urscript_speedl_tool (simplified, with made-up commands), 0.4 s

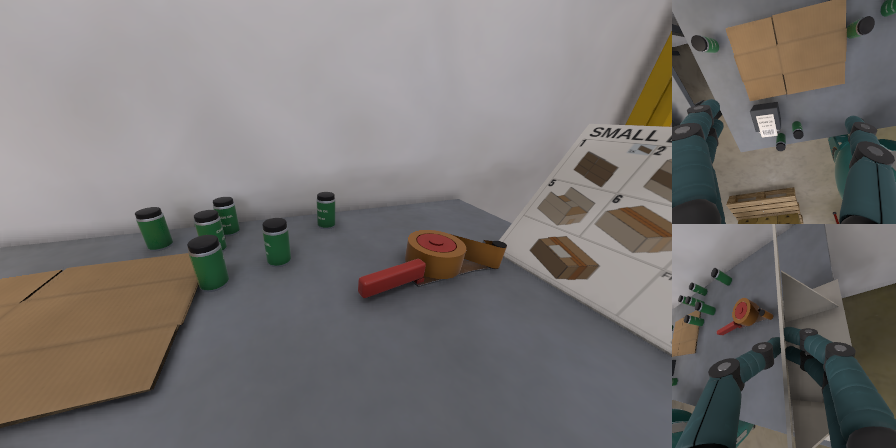R 553 45 293, -53 69 49, 84 49 22, 0, tips 0 -8 145, 12 6 147, -12 7 147. L -473 -139 183, 0 100 1, 100 0 0, 126, tips 0 75 145, 12 -74 147, -12 -74 147. Base. Head 0 26. Camera 1071, 0 44 90, 100 0 0

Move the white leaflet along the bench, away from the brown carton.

right: speedl(in_tool([0.000, 0.003, -0.001, 0.00, 0.02, -0.01]), a=5)
right: rq_move(255)
right: set_thumb([0.000, 0.000, 0.000])
right: set_index([0.000, 0.000, 0.000])
right: set_middle([0.000, 0.000, 0.000])
left: speedl(in_tool([0.000, 0.000, 0.000, 0.00, 0.00, 0.00]), a=5)
left: rq_move(0)
left: set_thumb([0.000, 0.000, 0.000])
left: set_index([0.000, 0.000, 0.000])
left: set_middle([0.000, 0.000, 0.000])
set_base([0.000, 0.000, 0.000])
set_head([0.00, 0.00])
